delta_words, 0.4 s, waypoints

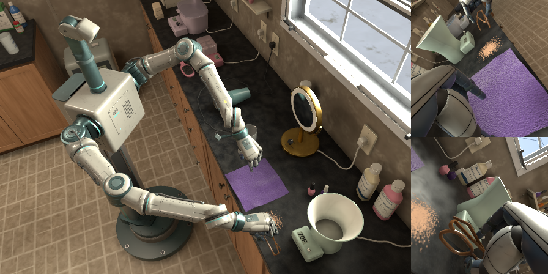R 110 1054 458, 43 86 -28, 89 -35 29, 17, tips 15 19 122, 15 69 122, 7 32 70, -8 29 64, -17 31 56. L 67 1066 765, 8 100 2, -52 2 85, 43, tips 15 4 123, 22 -70 124, 6 -36 87, -8 -31 78, -19 -32 71. Camera 1135, -8 75 66, 99 11 0

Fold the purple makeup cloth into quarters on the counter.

R right 0 close 16t500511498i501489498m500500500r500500498l501500501 L right 0 close 1t499505499i499512498m500500500r500500500l500500500
